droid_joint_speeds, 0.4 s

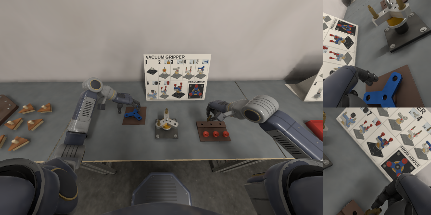R joints 84 71 -88 125 62 -68 22, 412 -251 118, 0 0 -100, 95 30 0, 1, tips 16 36 124, 16 57 125, 7 45 62, -10 43 56, -22 42 51. L joints 45 45 -48 84 68 -95 -57, 495 196 61, 0 0 -100, -26 96 0, 96, tips 15 10 124, 23 -103 125, 6 -103 126, -10 -40 66, -22 -39 60. Torso joints 555. Base. Head 0 52. Camera 108 0 589, 61 0 -79, 0 -100 0

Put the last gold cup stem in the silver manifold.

[-0.87, 0.16, 0.20, 0.30, -0.27, -0.53, 1.05, 1.00, 0.000, 0.000, 0.000, 0.000, 0.000, 0.000, 0.000, 0.000, 0.000, 0.000, 0.000, 0.000, 0.000, 0.000, 0.000, 0.01, -0.01, -0.01, 0.00, -0.01, 0.01, -0.01, 0.00, 0.000, 0.000, 0.000, 0.000, 0.000, 0.000, 0.000, 0.000, 0.000, 0.000, 0.000, 0.000, 0.000, 0.000, 0.000, 0.007, 0.000, 0.000, 0.000, 0.00, 0.00]
